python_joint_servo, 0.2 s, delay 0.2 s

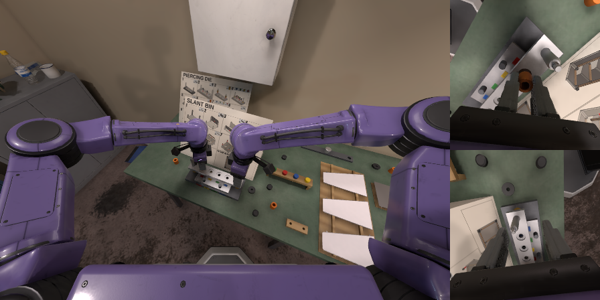R joints 116 28 63 116 -51 -81 35, 401 -57 159, 0 0 -100, -92 38 0, 56. L joints 104 30 63 99 -58 -81 6, 490 100 99, 0 1 -100, 99 13 0, 23. Torso joints 783. Base. Head 0 52. Camera 125 0 672, 62 0 -79, 0 -100 0
right.servo_j([2.028, 0.491, 1.101, 2.030, -0.892, -1.416, 0.615])
right.gripper.move(0.056)
left.servo_j([1.807, 0.525, 1.095, 1.731, -1.009, -1.420, 0.097])
left.gripper.move(0.023)
torso.move(0.783)
base.move(0.000, 0.000, 0.000)
head.move(0.001, 0.906)

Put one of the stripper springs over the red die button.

left.servo_j([1.798, 0.524, 1.089, 1.730, -1.021, -1.408, 0.094])
left.gripper.move(0.000)
